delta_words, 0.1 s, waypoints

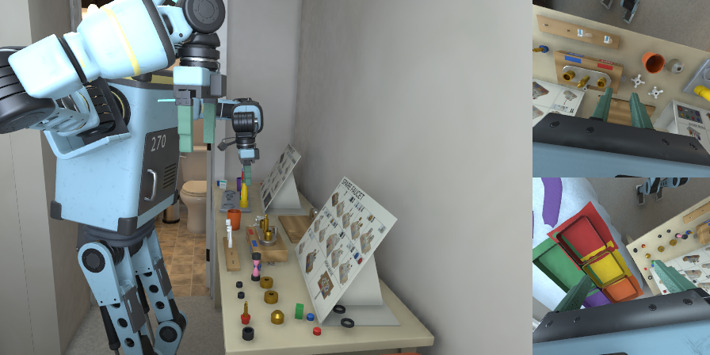R -115 85 646, 0 100 0, 15 0 99, 110. L -53 305 1274, 9 100 2, -15 -1 99, 31. Base. Camera 1317, 1 22 98, 100 -4 0

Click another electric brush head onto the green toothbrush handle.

R right 1 tipaway 0 L left 24 down 40 near 32 tipaway 0 B500500500
